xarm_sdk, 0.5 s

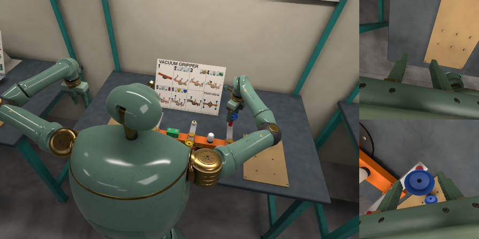R 543 -357 165, 0 0 -100, 87 -50 0, 70. L 391 402 242, 0 0 -100, -1 -100 0, 45. Base. Camera -355 -215 1019, 68 11 -72, 19 -98 3
right.set_servo_cartesian([542.7, -357.5, 164.7, 180.0, -0.3, 59.9])
right.set_gripper_position(544)
left.set_servo_cartesian([390.6, 402.3, 242.4, 179.9, -0.2, -0.7])
left.set_gripper_position(345)
base.move(0.0, 0.0, 0.0)

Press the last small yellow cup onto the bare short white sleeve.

right.set_servo_cartesian([537.8, -412.9, 187.5, 180.0, -0.3, 59.9])
right.set_gripper_position(435)
left.set_servo_cartesian([390.6, 402.2, 242.4, 179.9, -0.2, -0.7])
base.move(0.0, -0.1, 0.0)
